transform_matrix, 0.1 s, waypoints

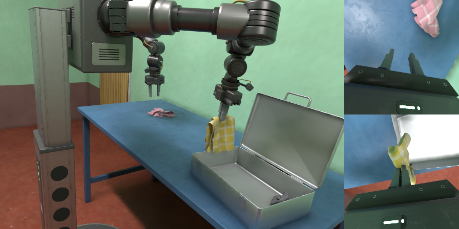R 450 -332 247, -1 15 -99, -8 -99 -14, 3. L 522 334 182, 9 8 -99, 99 -14 7, 40. Base. Camera -268 -1038 541, 54 79 -29, 84 -54 8
right matrix: 0.996 -0.085 -0.007 0.450 -0.083 -0.986 0.145 -0.332 -0.019 -0.144 -0.989 0.247; gripper: 0.003
left matrix: 0.129 0.988 0.086 0.522 0.987 -0.136 0.085 0.334 0.095 0.074 -0.993 0.182; gripper: 0.040
base: 0.000 0.000 0.000

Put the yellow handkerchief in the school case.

right matrix: 1.000 -0.015 -0.006 0.450 -0.014 -0.989 0.148 -0.372 -0.009 -0.148 -0.989 0.238; gripper: 0.006
left matrix: 0.129 0.988 0.085 0.522 0.987 -0.136 0.085 0.335 0.095 0.073 -0.993 0.183
